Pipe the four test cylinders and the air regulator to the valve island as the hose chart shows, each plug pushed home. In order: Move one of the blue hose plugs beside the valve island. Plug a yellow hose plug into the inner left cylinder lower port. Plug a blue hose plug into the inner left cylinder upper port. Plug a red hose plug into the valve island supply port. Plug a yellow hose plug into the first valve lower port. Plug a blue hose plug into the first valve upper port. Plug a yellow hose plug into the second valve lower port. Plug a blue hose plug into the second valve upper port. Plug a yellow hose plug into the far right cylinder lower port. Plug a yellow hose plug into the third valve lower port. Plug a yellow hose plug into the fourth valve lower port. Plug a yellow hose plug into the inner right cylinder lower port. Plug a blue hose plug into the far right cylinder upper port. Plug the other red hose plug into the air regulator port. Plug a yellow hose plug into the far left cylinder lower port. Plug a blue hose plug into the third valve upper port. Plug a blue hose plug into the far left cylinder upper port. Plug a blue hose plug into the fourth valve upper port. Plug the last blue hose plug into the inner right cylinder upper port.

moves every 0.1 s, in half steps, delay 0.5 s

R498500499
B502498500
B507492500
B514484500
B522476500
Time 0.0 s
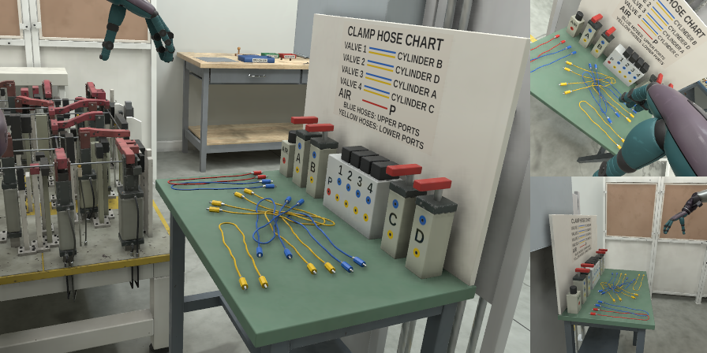C519 R437528506500600500587500549096t515488623i521606624m504606625r487607622l472604602e339459529

B528470500
B533464500
B538458500
B542454500
B544452500
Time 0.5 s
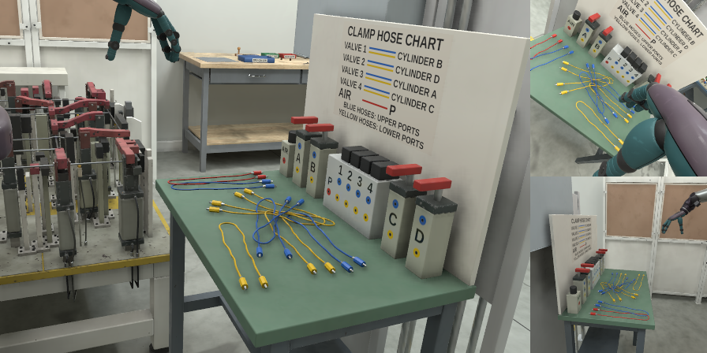C519 R442528504500600500587500549096t515488623i521606624m504606625r487607622l472604602e343459528

B545451500
B545450500
B544451500
B542453500
B539457500
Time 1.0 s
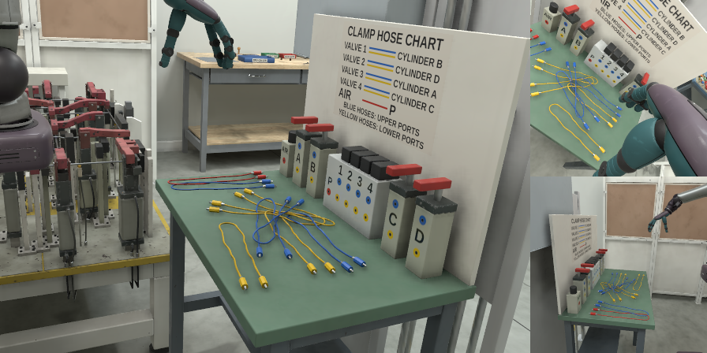C519 R475528493500600500587500549096t515488623i521606624m504606625r487607622l472604602e376459517

B535462501
B530468501
B524474500
B517481499
B510489500
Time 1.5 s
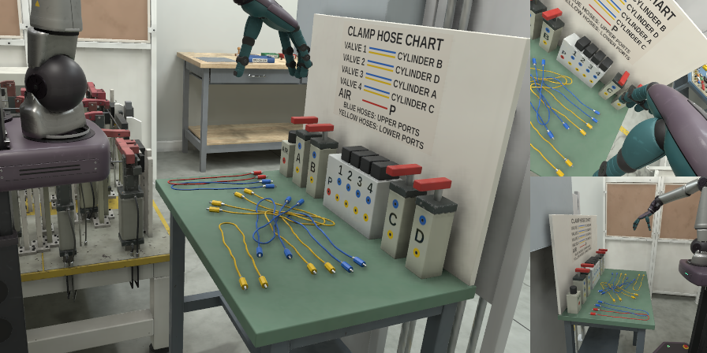C519 R508529482500600500587500549096t515488623i521606624m504606625r487607622l472604602e409459505

hold
hold
hold
hold
hold
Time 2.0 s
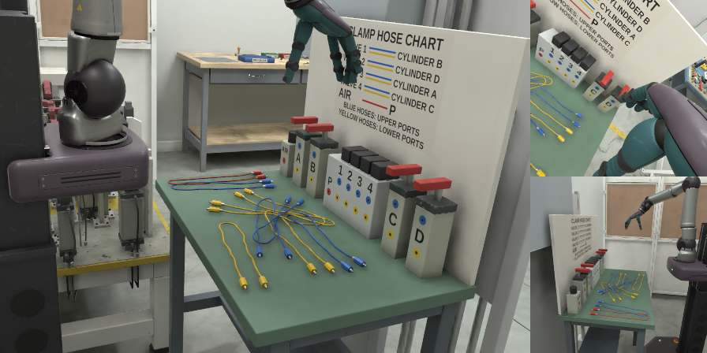C519 R525529477500600500587500549096t515488623i521606624m504606625r487607622l472604602e425459500

hold
hold
hold
R498492499e500494500
R498478499e500478500
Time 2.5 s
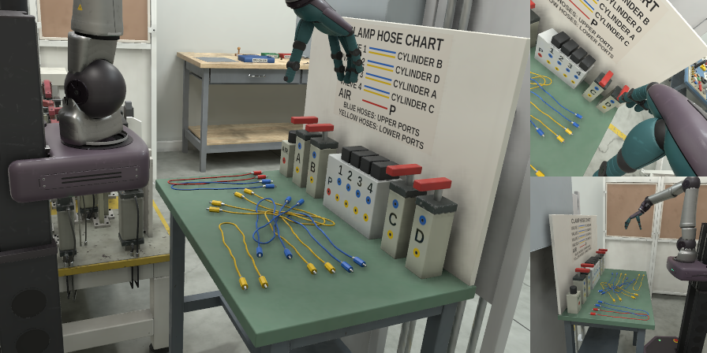C519 R524528477500600500587500549096t515488623i521606624m504606625r487607622l472604602e425459500

R498458499e500460500
R498444499e500448500
R498436499e500444500
R500438500e500444500
R500448500e502444501
R500466500e502458499
hold
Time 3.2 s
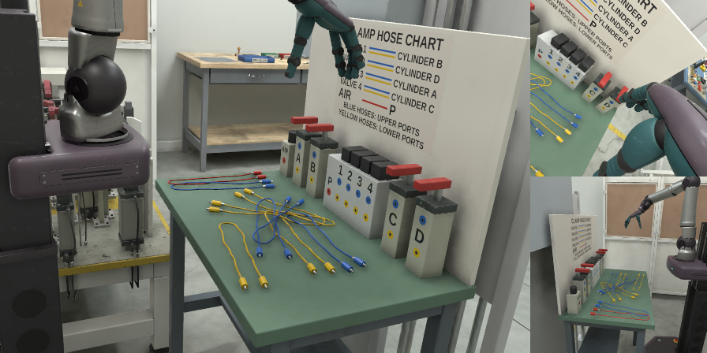C519 R524525477500600500587500549096t515488623i521606624m504606625r487607622l472604602e425456500

hold
hold
R498498499
hold
hold
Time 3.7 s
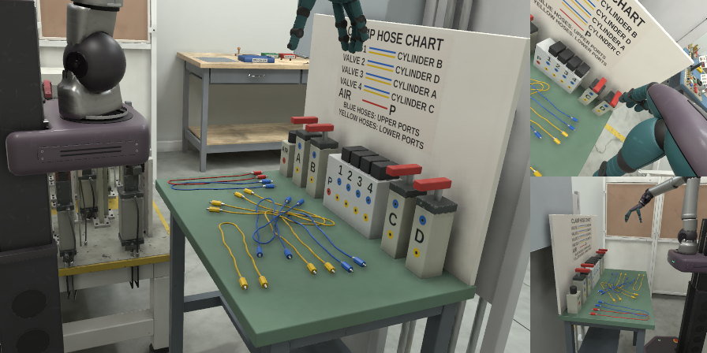C519 R524514477500600500587500549096t515488623i521606624m504606625r487607622l472604602e425445500

hold
Ri498500500m500487500r500495501
Ri496500500m500461491r500472499l501485506
Ri495500500m501444468r501440477l505454502
Rm502454454r502442452l507437477
Ri498500500m502478460r505467448l506453454
Rr502492472l504483460
Rr500500489l500499479
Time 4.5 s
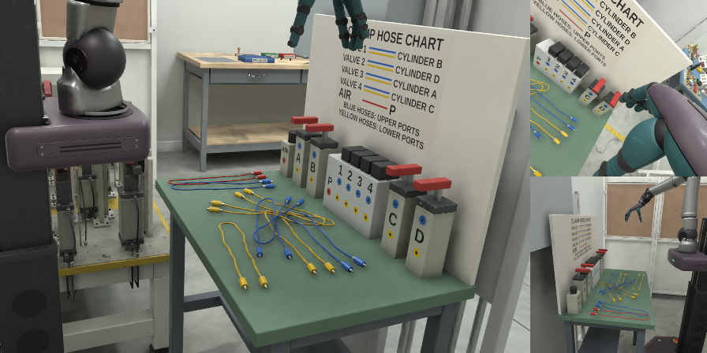C519 R524514477500600500587500549096t515488623i520606624m504598625r487603622l472604602e425444500

Rl501500496
R499502502t500509501i500491501r500501496l501500496
R500510508502502501500t500512501i500489501r500500498
R500522521504506501500t500513501i500487500
R504538537505510504500t500510496i499487490
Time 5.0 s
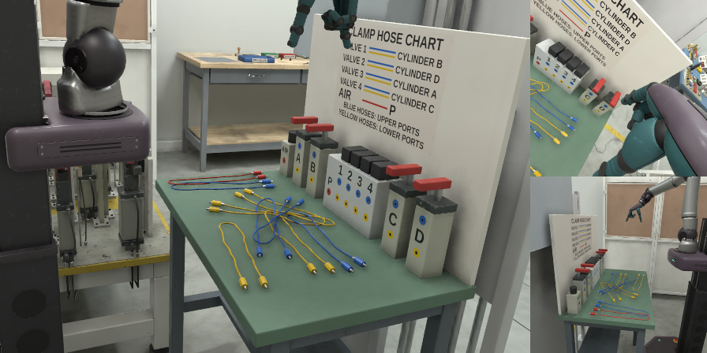C519 R524514477500600500587500549072t515488623i516605624m506544575r490540570l478539565e425444500

R508556552507516504500t500511490i500486484
R512576570509522505500t501513483i501489484
R516594585511526505500t501510486i502490492
R516610600513530504500t501511491i502489497
R515620610515534504500t500510497i501489500
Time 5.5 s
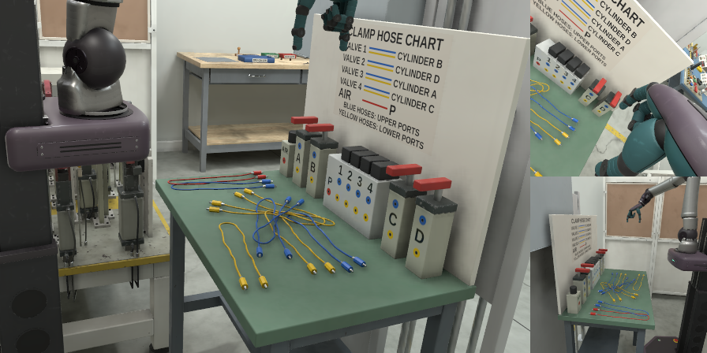C519 R524515478500600501588500548054t515499624i516594625m506544575r490540566l479539560e425444500

R511626617517534505500t501511499i500495500
R508628619518536503500t500505500i500499500
R506628620518536503500t500505498i501492496m500500498r500500499l500500499
R500616610516532500500t500499500i500498500m500499500r500500501l500501500
R496588582512526501500t500501500r500500501l500500501
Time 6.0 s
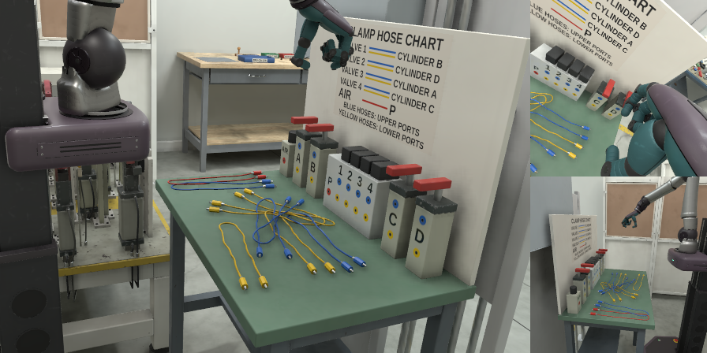C519 R528533495497600509595500532023t517519607i517571608m506544575r490540566l479539559e429444500

R493560554508518500500t501505499i501495499m500500499r500500499l500500499
R494542536506512500500t501501500i500501500m500501500r499500500l500499500
R493536531506510502500e541522428
R494532528506510502500t500498501m500500501r500500501l500500501e545530407
R494528528504510501500
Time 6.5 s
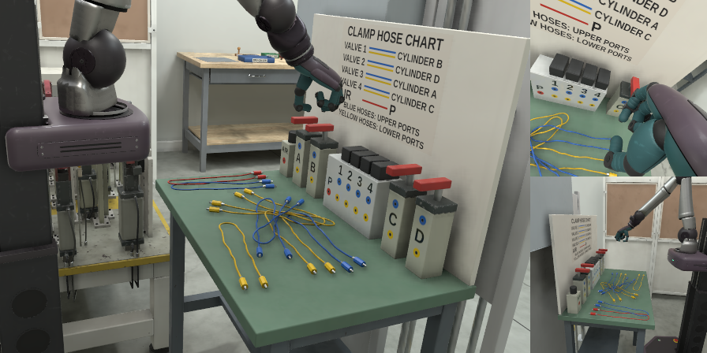C519 R530556518498598521599500511010t517528605i518563606m506544573r490540565l479539559e440446500

R496524528504508499500
R495536542507512498500e562550428
R491566570511520497500e605584428
R485594598516528496500e649620442
R480610617520532495500e673650475
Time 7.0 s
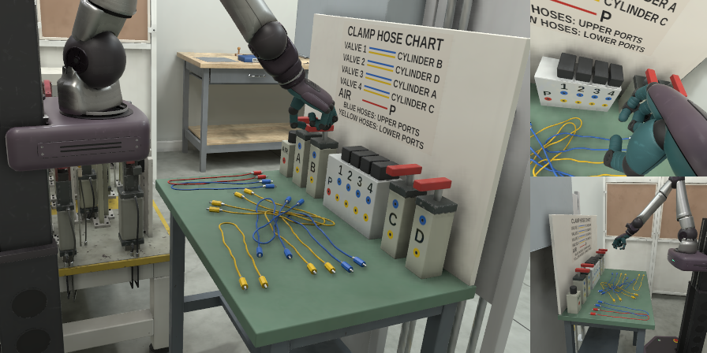C519 R529567527499597526600501501011t518528606i518565607m506544574r490540566l478539560e449450490

R476618624520534495500e674666517
R474622624520534495500e660676559
R479626619518534495500e639678589
R490628611516534494500e614676606
R501624600514530494500e585664607
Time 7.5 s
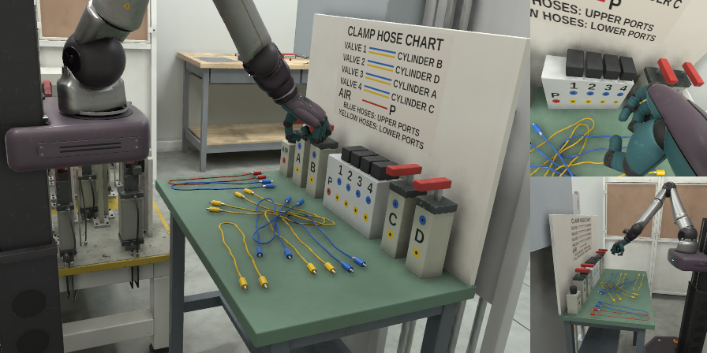C519 R528578538502595530599501490011t518528606i518565607m507544574r490540566l478539560e466463475

R517614580510526493500e558642591
R530596558508520494500
R535576537505514495500
R533556524505510497500
R525536513
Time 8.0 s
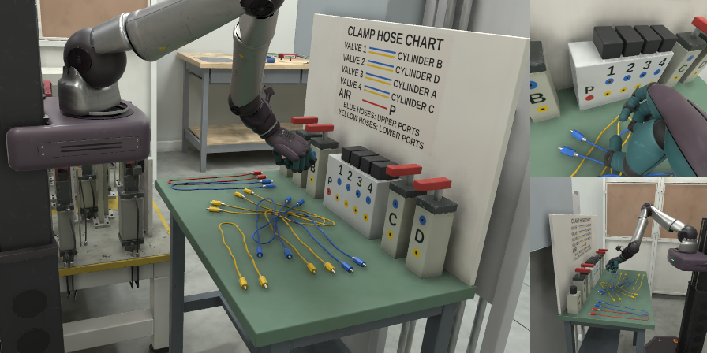C519 R525602563514590541594501467011t518528606i518565607m507544574r490540566l478539560e497497484

R515520506
hold
hold
hold
hold
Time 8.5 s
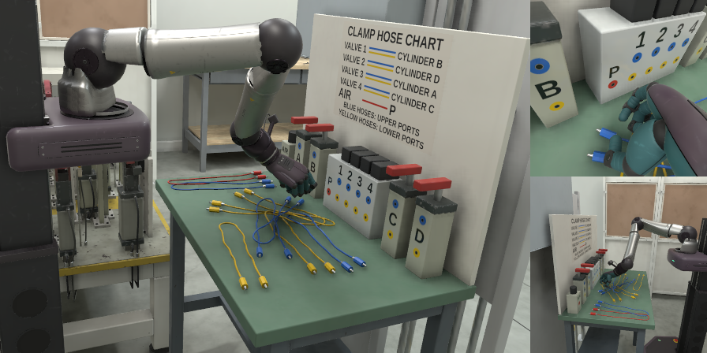C519 R531621575523587544589500454011t518528606i518565607m507544574r490540566l478539560e505519499

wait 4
R501504498499500512500
R504512499497500526500
R506518500496500538500
R508522502495500542500
R505522504497500532500
R503518503
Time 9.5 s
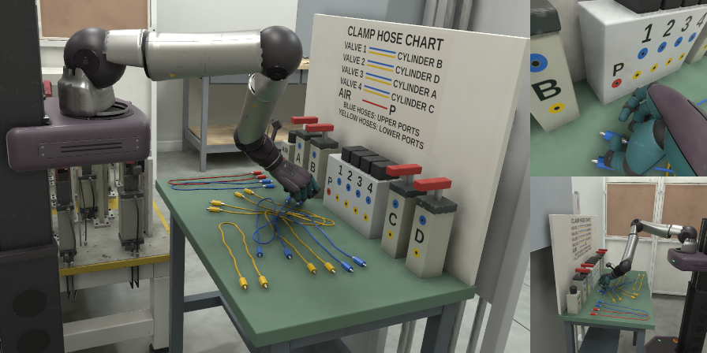C519 R533624576523587544588500453011t518528606i518565607m507544574r490540566l478539560e505522500

R505514497498498501500
R510508493493500490500e502510509
R513508489486500475500
R515508490482500466500
R515506492485500471500
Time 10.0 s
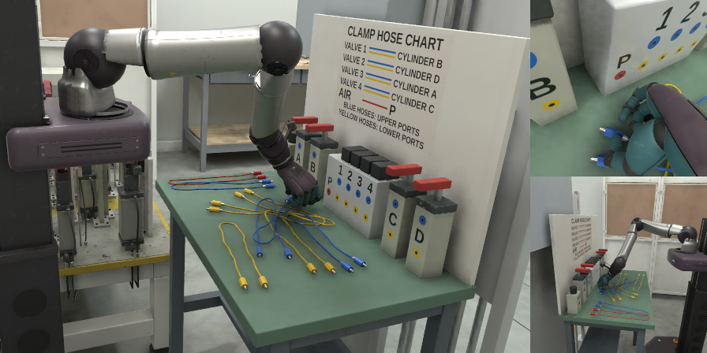C519 R534628576504591542586518453011t518528606i518565607m507544574r490540566l478539560e505520499

R512502493493500481500
R508500494511500484500
R504500495523500484500
R499500496525500486500
hold
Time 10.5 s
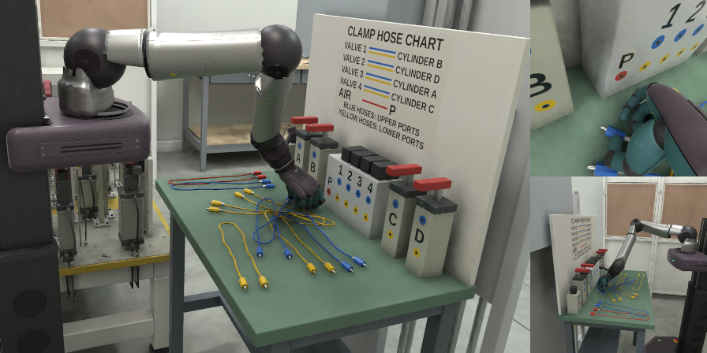C519 R536631575510593536587509452011t518528606i518565607m507544574r490540566l478539560e506522503

hold
hold
hold
hold
Rt500505500i500496501
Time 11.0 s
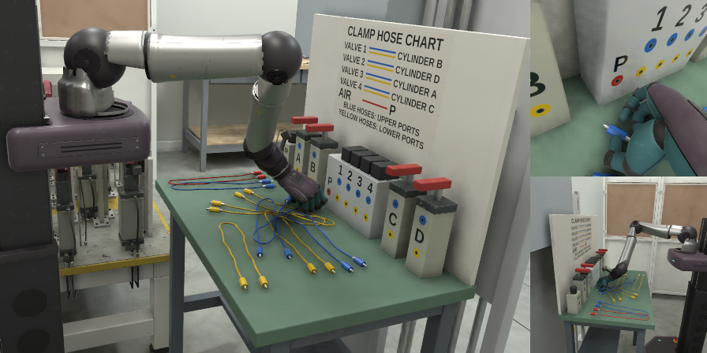C519 R539631574522588541588500452011t518528606i518565607m507544574r490540566l478539560e506525502

hold
Ri501495500
Rt500502500i501494500
Ri501495500
Rt500502500i500495500
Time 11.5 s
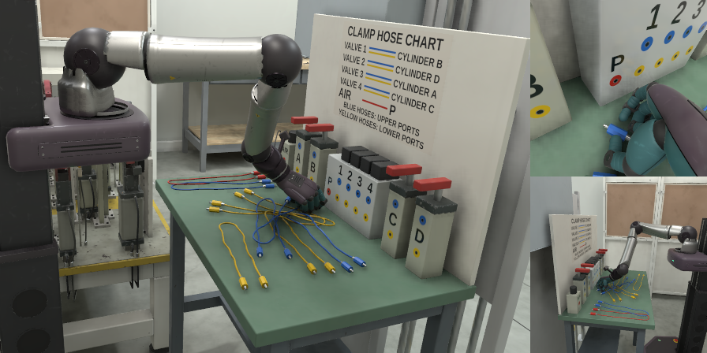C519 R539631574524587544588500452011t518528606i518565607m507544574r490540566l478539560e506526501

Rt500507496i501492495m500500499r500500499l501500499
Rt502518490i504483488m500500497r500500497l501500497
Rt504527481i506475479
Ri506475480m500500497r500500497l501500497
R500496500t503523485i505478484m500500497r500500497l501501497
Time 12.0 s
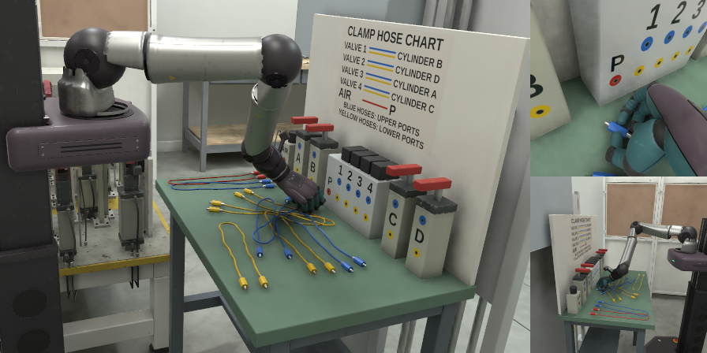C519 R539631574524587544588500452003t518533607i519558609m507544574r490540566l478539560e506526501

R500492500500502500500t503519488i504481487m500500497r500500497
R499480498500506500500t502514491i503485490m500500497r500500497l500500498
R500464492500512500500t502513492i503486491m500500497r500500497l500500498
R504452478500522500500m500500497l500500498e497474487
R512450449500534500500m500500497r500501497l500501498
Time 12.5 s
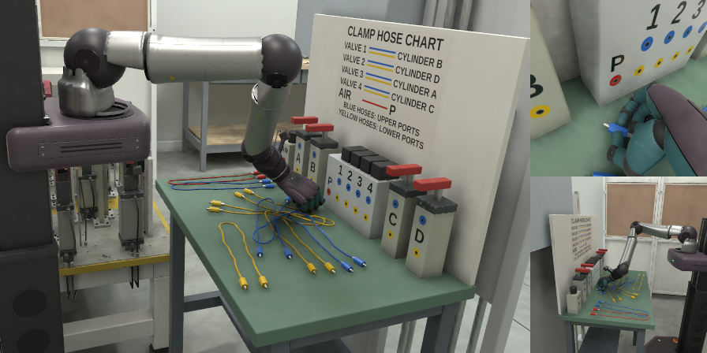C519 R539631574524587544588500452001t517534607i518557608m507544570r490540563l479539556e506526501

R520458422500546500500
R526472399500552500500t502514492i503485490m500501498l500501499
R531486388500556500500r499501499l500501499
R532494384500558500500t502515492i503484490m500501498e497506458
R532498384500560500500t502513493i502486491r500502499l500501499e497512458
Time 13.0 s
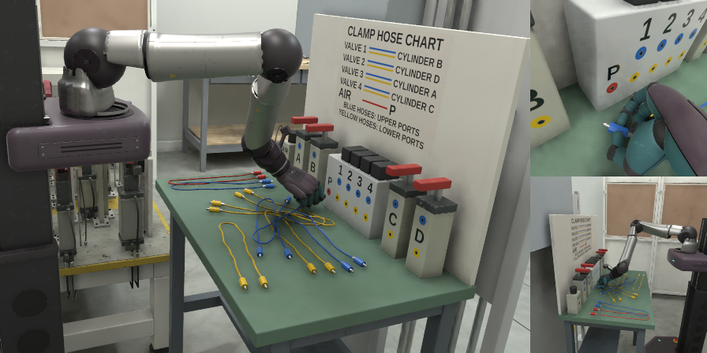C519 R539626572527587542584500445001t517534606i518557609m507544566r490540559l479540553e505522499

R530502384500560500500e497516460
R529508388500558500500r500502499e496518462
R527522397498554499500
R522534415498548499500
R514546444498538499500
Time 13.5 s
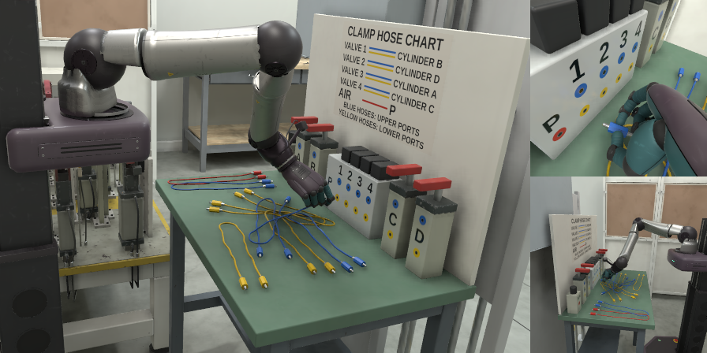C519 R546621552540587529558500419002t517534606i519557609m507545563r490541556l478541551e505520491

R507546469500528500500
R501536488
R499522496500508500500
hold
hold
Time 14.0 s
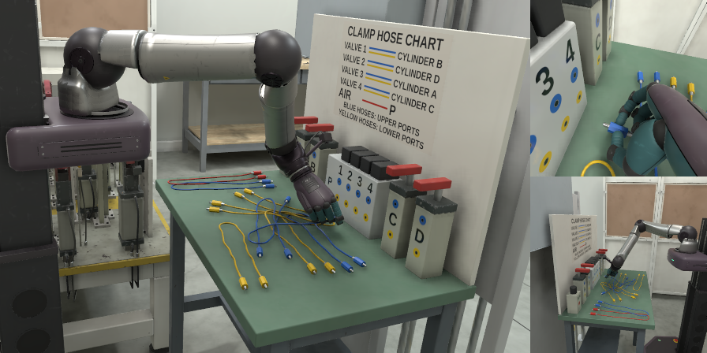C519 R552625530548587512524500403002t517534606i519557609m507545562r490543556l478542550e504526486

hold
Rt502512493
Rt501506497i501493496
Rt500499500i500501500
Rt500498500i500502500
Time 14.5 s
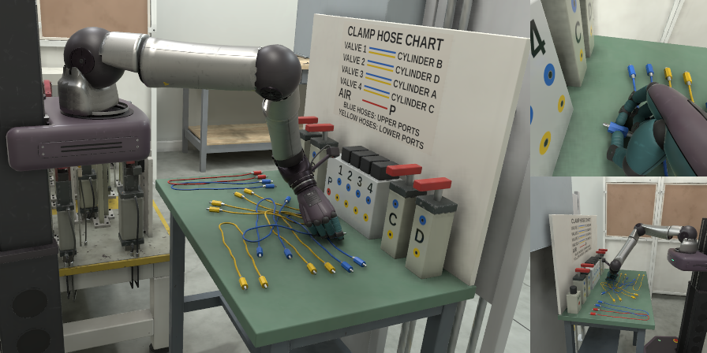C519 R552631528549587507514500401002t517534606i519557609m507545562r490543556l478542550e505530487

Rt500495500i500505500
Rt500492500i499509499m500499503r500498502l500499502
Rt500494500i499507499m500498507r500499504l500499503
Rt500499500m500498508r500498507l501498506
Rt500502500i499500500m500499507r500499506l500499503
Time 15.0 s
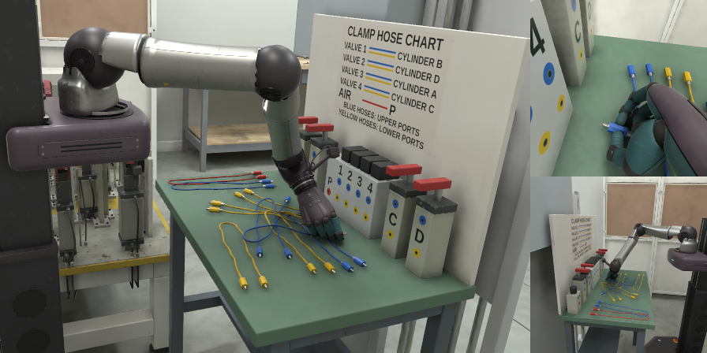C519 R552631528549587507514500401002t517534606i519557609m507545562r490543556l478542550e505530488

R498494499m500501505r500500504
R496486499r500500502l500500502
R492472500m499501502r500500502
R490460499
R490456499m500500501r500500502l500500502
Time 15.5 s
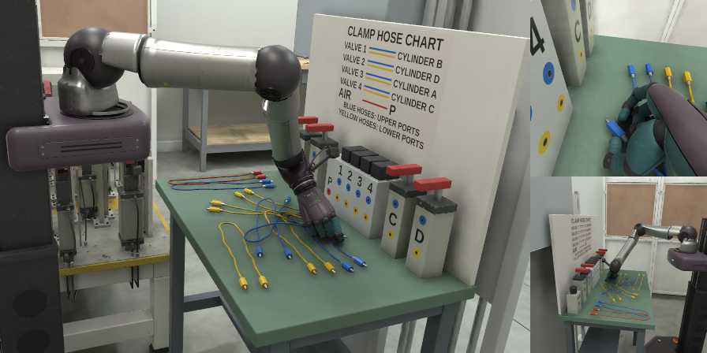C519 R552631528549587507514500401013t517526606i518566608m507543568r490541560l478540554e505530488

R490460497r500499501
R492472498e497486489
Rl501499501
hold
R498496499
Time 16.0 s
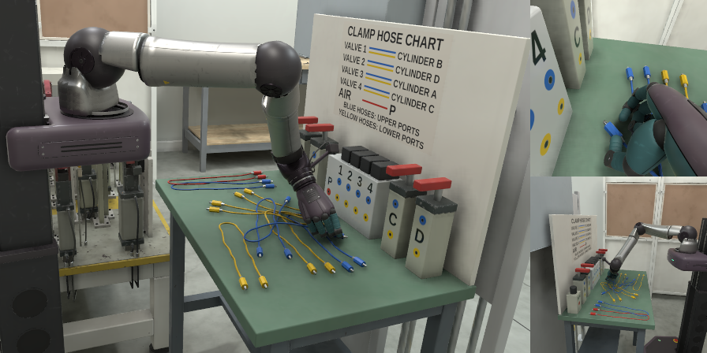C519 R552628528549587507514500401011t517528606i518566608m506544574r490541565l478540557e504527487

hold
hold
R498488499501492498500
R496478501501482498500
R486464515501464498500
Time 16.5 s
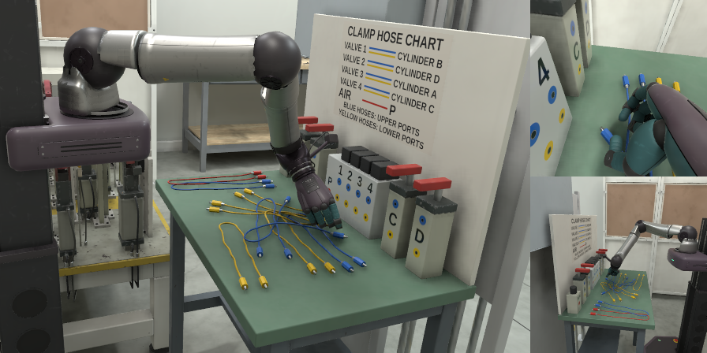C519 R551623527549587507514500401011t517529606i518566608m506544574r490540566l479539560e504524485

R469460535501446498500
R450466559501428498500e487448480
R433478577501414498500e488456484
R423490589501406498500e490466491
R420496594501404498500e492472492
R419500596502402499500e492476492
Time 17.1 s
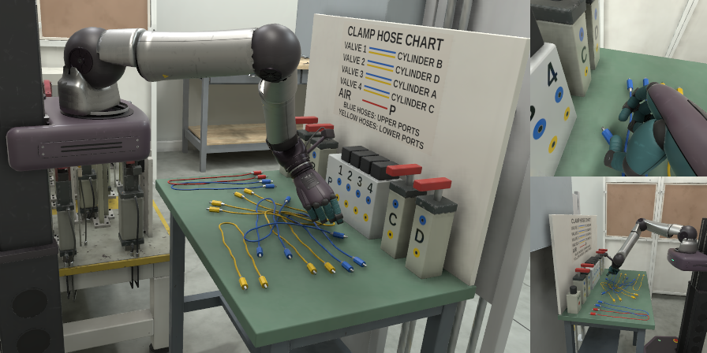C519 R550619529549586513526500403011t517528606i518566608m506544574r490540566l479539560e503520483

R421500596502402501500e492480492
R419502596500402500500e495482496
R419502596500402500500e496486499
R421502598500402500500e499490504
R423502599500402500500e501496504
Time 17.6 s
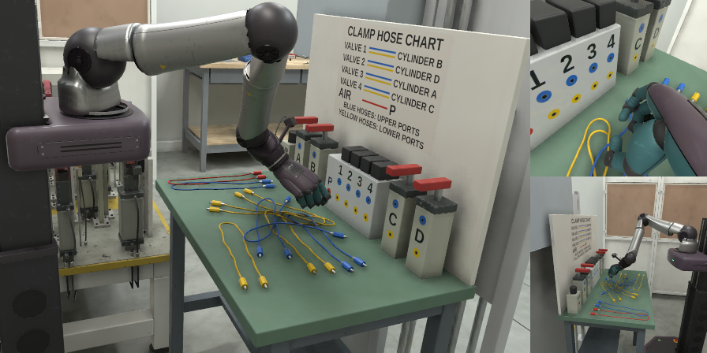C519 R536615546534586539576499436011t517528606i518566608m506544574r490540566l479539560e501512480

R423502599500402500500e504502516
R423502599502402501500
R423506597500406500500
R427514590500412500500
R442528573500426500500
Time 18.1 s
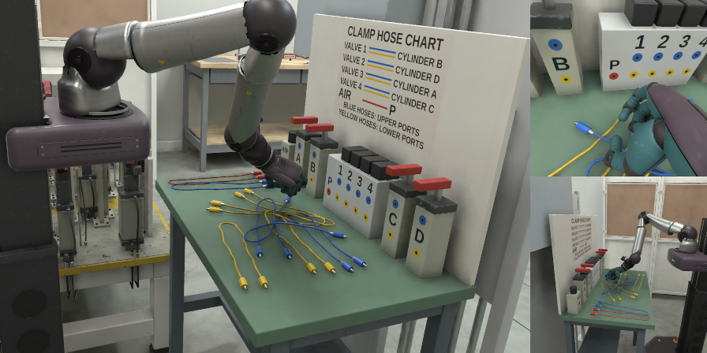C519 R518616569498586551600500505011t517528606i518566608m506544574r490540566l479539560e500508481

R458538555502444501500
R477538531502464501500
R488530513502480501500
hold
hold
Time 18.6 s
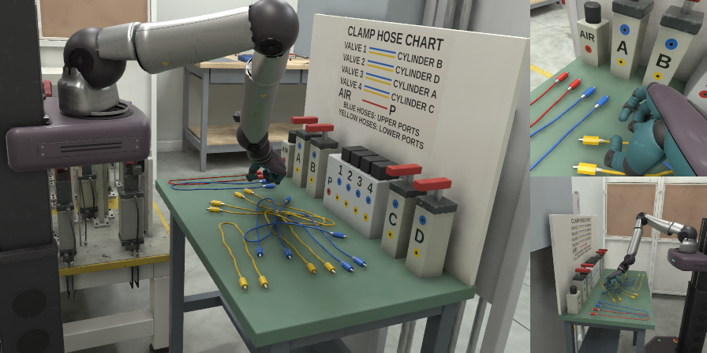C519 R503618586470586541580500560011t517528606i518566608m506544574r490540566l479539560e502510486

R500502500500500500500
R500500500
hold
hold
R496512505487500509500
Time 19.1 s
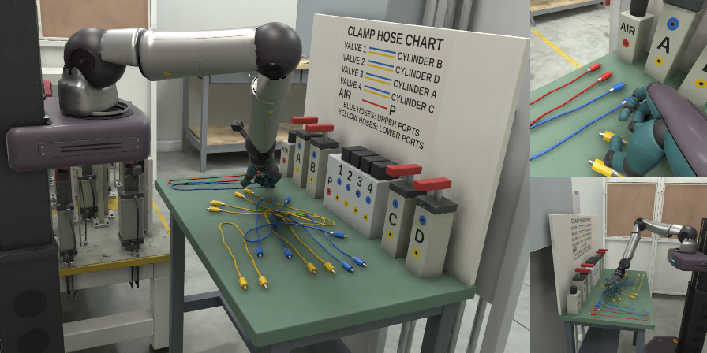C519 R499624591461586534565500576011t517528606i518566608m506544574r490540566l479539560e504520488

R495526511477500516500
R494532513476500518500
R497532510
R500522506501500498500
R503514505512500487500
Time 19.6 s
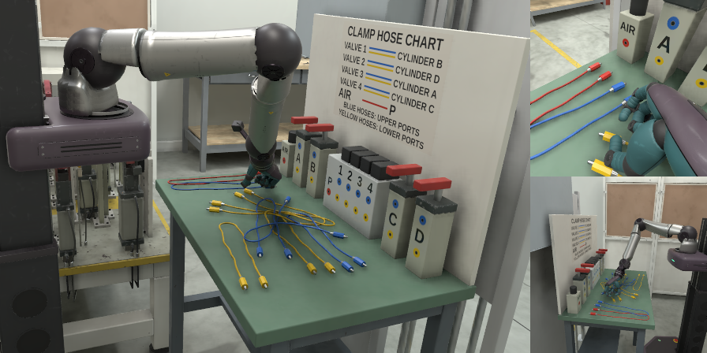C519 R499624591461586534566500576011t517528606i518566608m506544574r490540566l479539560e504520488

R505508505517500484500
R505508504516500486500
R503504503513500491500
R502502501508500494500
hold
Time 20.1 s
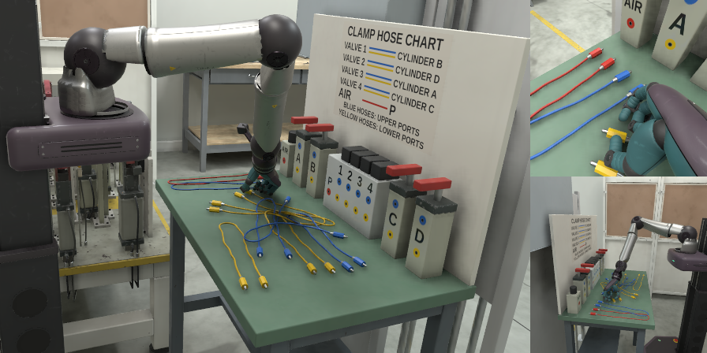C519 R498630593455585525565512575011t517528606i518566608m506544574r490540566l479539560e505517500

hold
R498500499
hold
hold
Rt500505500i500495500
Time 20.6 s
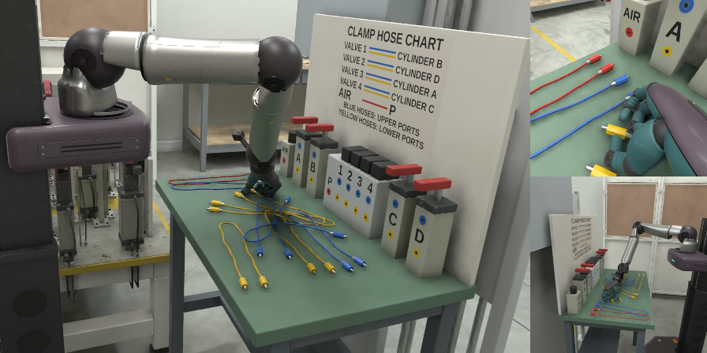C519 R499631594461586533565500576011t517528606i518566608m506544574r490540566l479539560e505526492

hold
Ri501495500
Ri501494500
Rt500501500
Rt500499500i500499500
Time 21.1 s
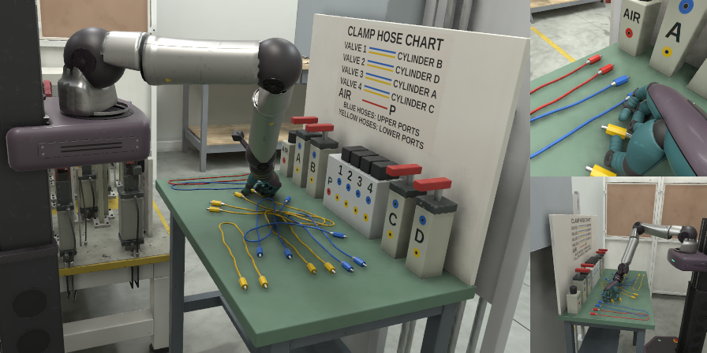C519 R499632594462586533565500576010t517529606i517565608m506544574r490540566l479539560e505527492

Rt501508495i501491494m500500499r500501499l500500499
Rt503519488i504482487m500500497r500500497l500500497
R498498499t504525482i506477481l501500497
R498492499t504524484m500500497r500500497
R498486499500502500500t503523486i505478484m500500497r500500497l501501497
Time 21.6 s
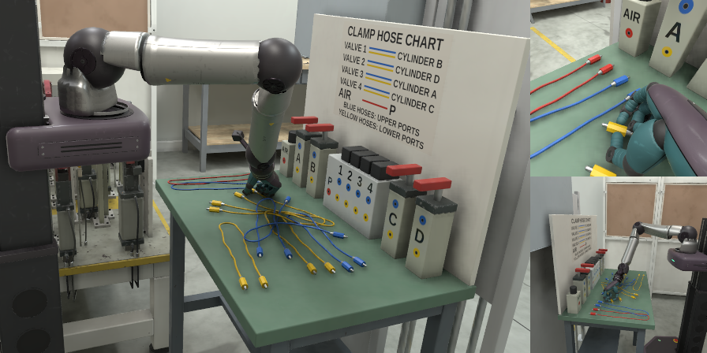C519 R500632595462586533565500576003t517533607i518558609m506544574r490540566l479539560e505527492

R499474498500510500500t502519489i504481488m500500497r500500497
R499466498500522500500t500514492i503485491m500500497r500500497l500500498
R501458496500540500500t500511493i502487492m500500497r500500497l500500498
R506456493500556500500m500500497l500500498
R513458489500570500500i501487492m500500497r500501497l500501498e493444540
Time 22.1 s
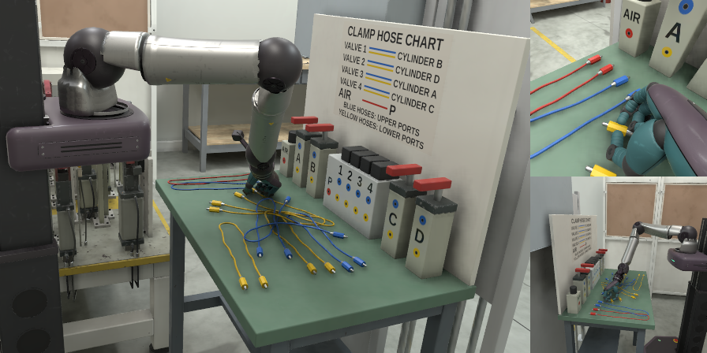C519 R499631595462586533565500576001t518535606i518557608m507544571r490540562l479539556e505527492

R520464487500578500500t502515491i498485490m500500497e494460544
R526472482498584499500t503518489i499482487m500501498l500501499e496476551
R528478481498586499500t504520488i505480486m500501498r499502499l500501499
R529482479498588499500t504522485i505478483
R531486479498588499500t504525483i506476481
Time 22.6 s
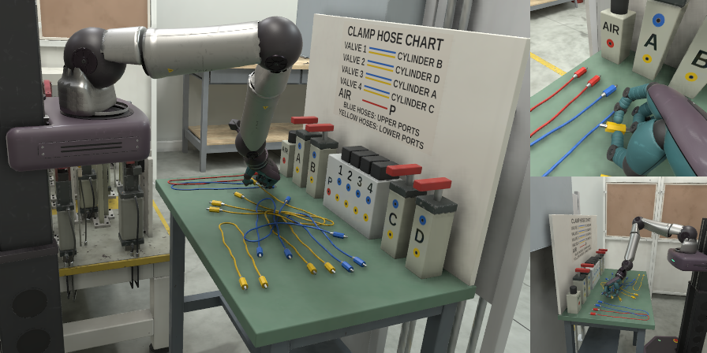C519 R501623594472586543584500554001t517534606i523557608m507544565r491540558l479540552e504515497

R530488481498588499500t504526482i506476480r500501500e500528560
R530492481499588502500e502536552
R530494481503584511500e505538528
R534494482510580524500
R536496483521572537500
